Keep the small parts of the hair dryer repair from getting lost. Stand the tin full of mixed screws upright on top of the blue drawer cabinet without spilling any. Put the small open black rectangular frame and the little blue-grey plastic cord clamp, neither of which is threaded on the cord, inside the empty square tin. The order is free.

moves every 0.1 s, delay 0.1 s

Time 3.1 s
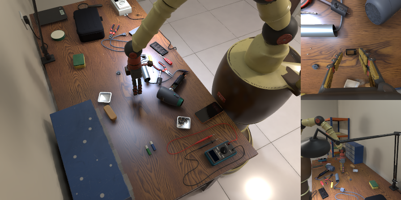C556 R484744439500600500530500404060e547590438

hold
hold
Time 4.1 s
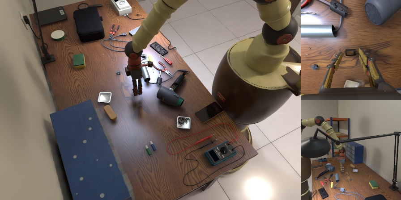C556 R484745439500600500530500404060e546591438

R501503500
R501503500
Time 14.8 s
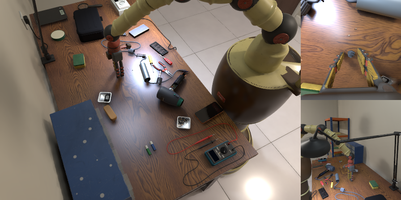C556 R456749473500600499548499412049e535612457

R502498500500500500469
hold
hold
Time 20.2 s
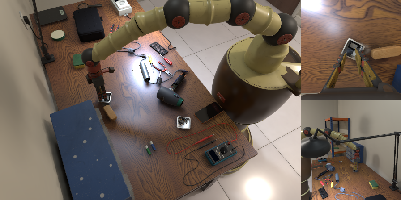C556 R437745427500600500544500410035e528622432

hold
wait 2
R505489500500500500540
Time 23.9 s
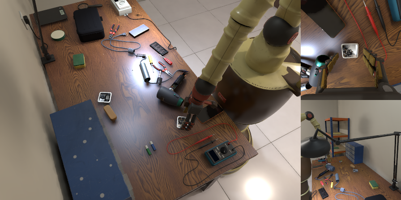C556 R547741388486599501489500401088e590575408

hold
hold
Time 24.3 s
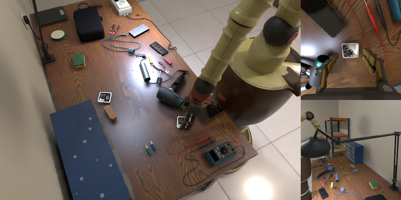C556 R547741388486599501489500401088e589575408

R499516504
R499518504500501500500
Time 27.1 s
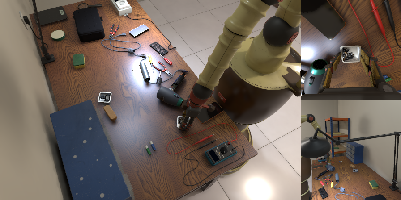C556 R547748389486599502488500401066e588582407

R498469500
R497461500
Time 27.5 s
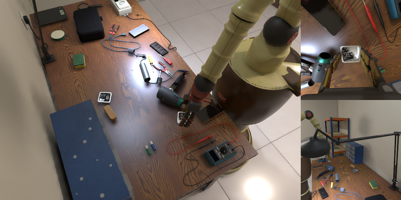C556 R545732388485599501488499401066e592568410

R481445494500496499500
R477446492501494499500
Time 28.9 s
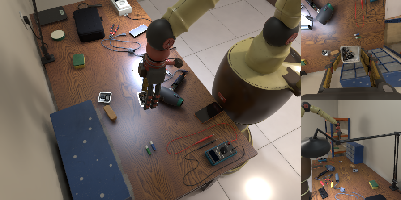C556 R495665367488599496529500404066e588552414

R450484480500493501500
R449488480499493501500
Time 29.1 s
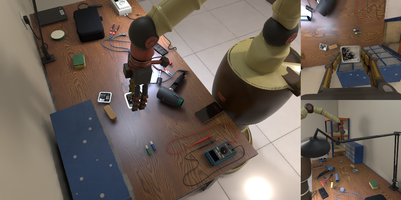C556 R484662362488599496535500406066e581557410

R448494480499493502500
R448497480499494502500
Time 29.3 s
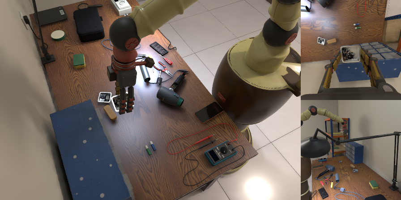C556 R472661358488599494540500408066e572563407

R449498479500496501500
R450499480
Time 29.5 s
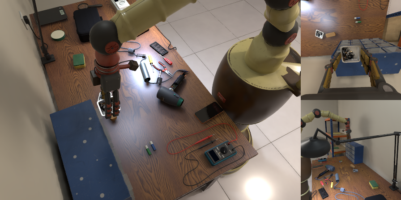C556 R461660353489599494543500410066e562572402

R455502482499499502500
R461505485
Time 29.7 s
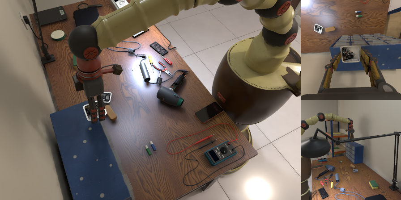C556 R450661349489599494544500410066e554582398

R470509488
R478514491
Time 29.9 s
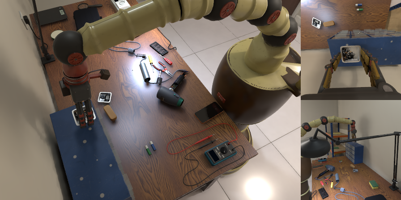C556 R443663346488599494544500410066e547592396

R486515495
R493512498
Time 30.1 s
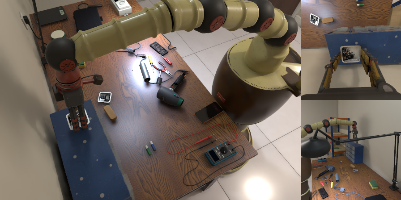C556 R439667344488599494544500410066e544599394

R498506500
hold
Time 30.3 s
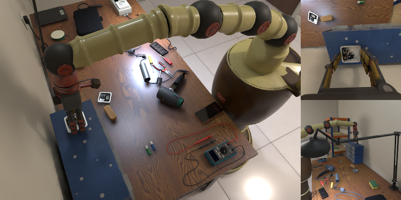C556 R438669344487599494544500410066e543601393

hold
hold
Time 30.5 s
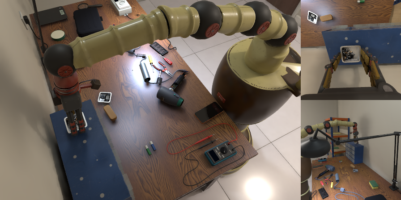C556 R438669344487599493544500410066e543601393

hold
hold
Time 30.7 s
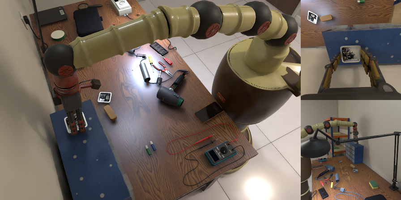C556 R438669343487599493544500410066e543601393

R503499502
hold
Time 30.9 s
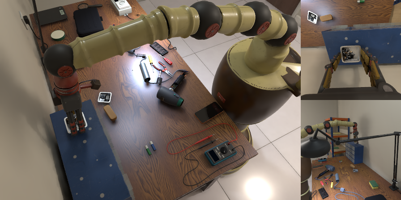C556 R438669343487599493544500410066e543601393

R504498503
hold
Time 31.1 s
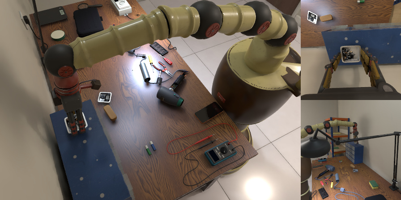C556 R438669344487599494544500410066e543601394

hold
hold
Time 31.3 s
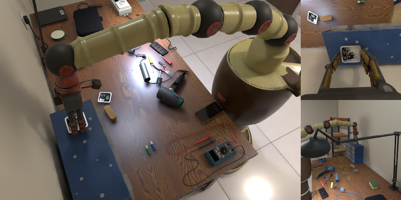C556 R439669344487599493544500410066e543600394

hold
R502501502
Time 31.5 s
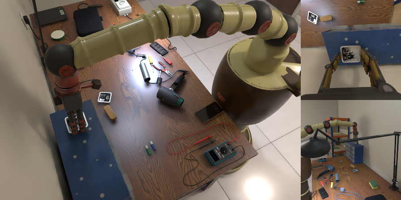C556 R438669344487599493544500410066e543600394

R502503502
R502504502
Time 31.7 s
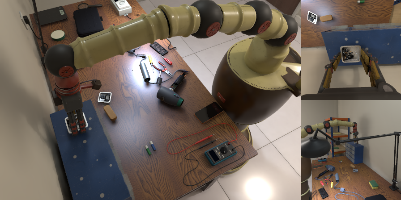C556 R438670344487599494544500410066e543601394

R502504502
R502504502
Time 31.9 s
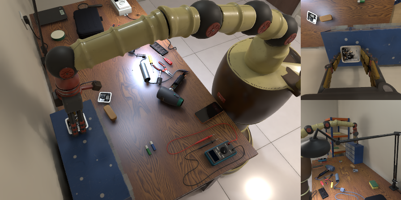C556 R438671344487599494544500410066e543601394

R503503502
R503503502
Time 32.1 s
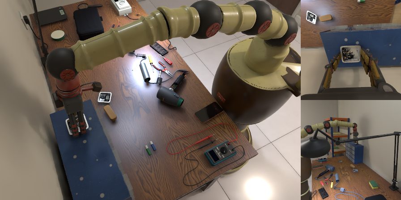C556 R438672344487599494544500410066e543601394

R502504502
R502505502
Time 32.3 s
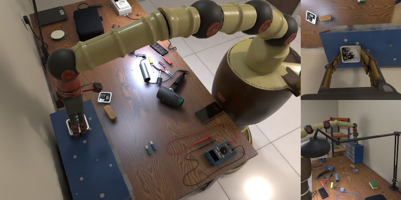C556 R439673344487599493544500410066e543601394

R502505502
R502498502
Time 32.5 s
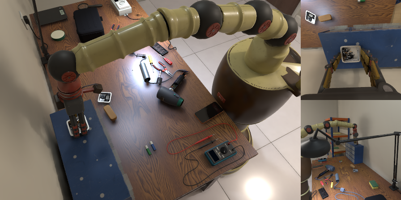C556 R438674344487599493544499410066e543601394

hold
hold
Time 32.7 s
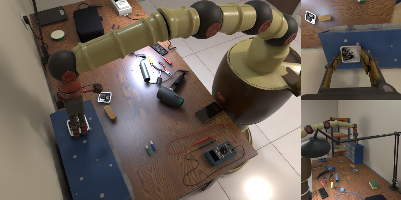C556 R438674344487599493544500410066e543601394

hold
hold
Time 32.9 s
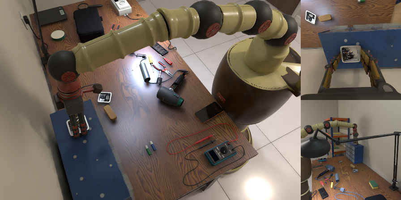C556 R438674344487599493544500410066e543601394

hold
R502499502500500500520
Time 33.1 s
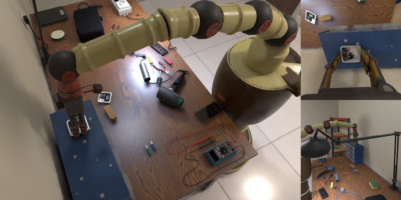C556 R438674344487599493544500410066e543601394

hold
hold
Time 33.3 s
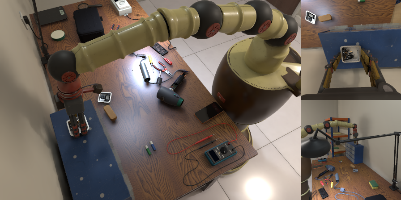C556 R438674344487599494544500410066e543601394

hold
hold
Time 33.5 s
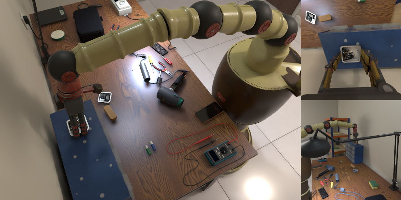C556 R438674344487599494544500410069e543601394

R502498502
hold
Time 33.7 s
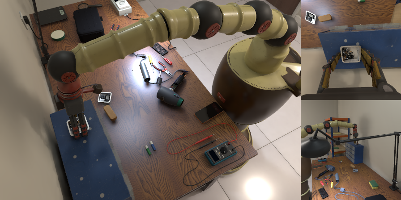C556 R438674344487599494544500410083e543601394

hold
hold
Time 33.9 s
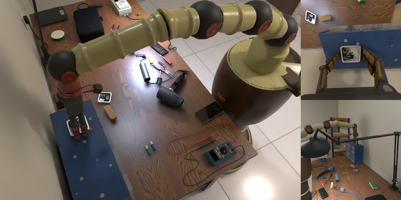C556 R438674344487599494544500410086e543601394

hold
R502490502
R503480502
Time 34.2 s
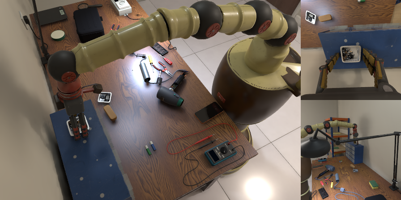C556 R438673344487599494544500410086e543601394

R507468505
R514462508
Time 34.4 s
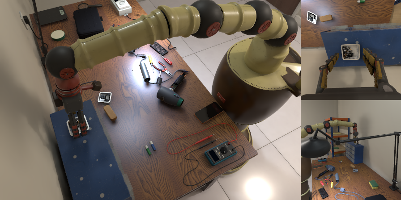C556 R439667344487599494544500410086e544598394

R523462512
R531469516
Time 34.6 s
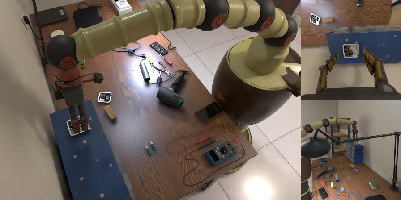C556 R443659346487599493544500410086e549589396

R531477516
R527484514
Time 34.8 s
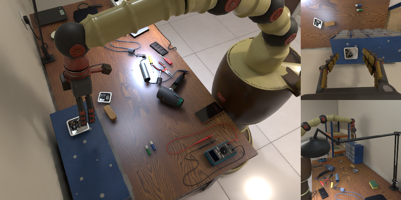C556 R451654349486599493544500410086e555579399

R520492511
R514495508
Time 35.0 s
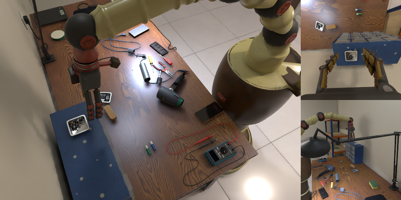C556 R455652352486599493544500410086e559574401

R507496505
hold
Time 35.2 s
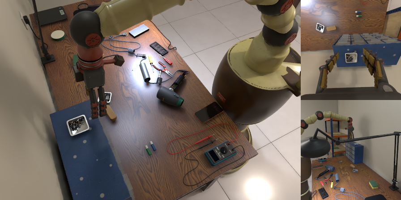C556 R457652352487599493544500410086e561572402

hold
hold
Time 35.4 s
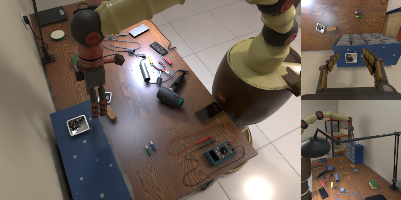C556 R457652352487599494544500410086e561572402

hold
hold
R501497501
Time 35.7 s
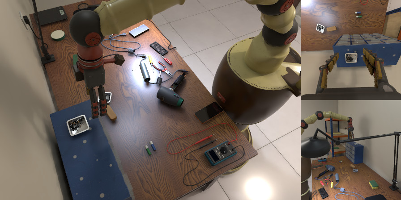C556 R457652352487599494544500410086e561572402

hold
hold
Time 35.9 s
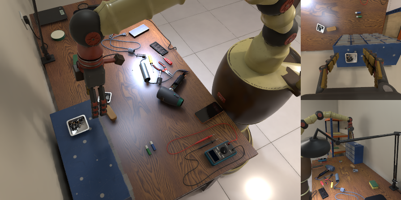C556 R457651352487599494544500410086e561572402

hold
hold
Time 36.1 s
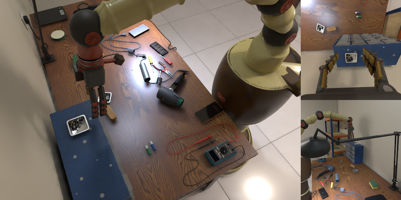C556 R457651352487599494544500410086e561572402

hold
hold
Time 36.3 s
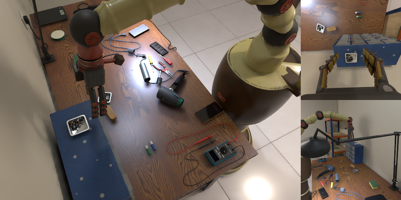C556 R457651352487599494544500410086e561572402

hold
hold
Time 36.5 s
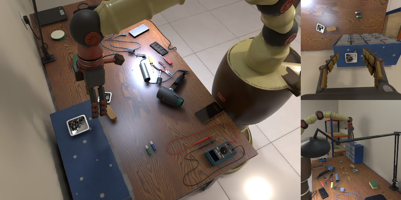C556 R457651352487599494544500410086e561572402

hold
hold
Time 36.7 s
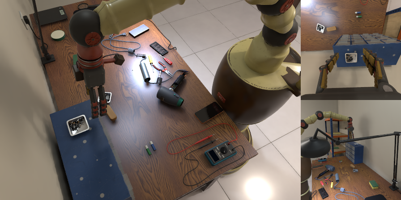C556 R457651352487599494544500410086e561572402

done
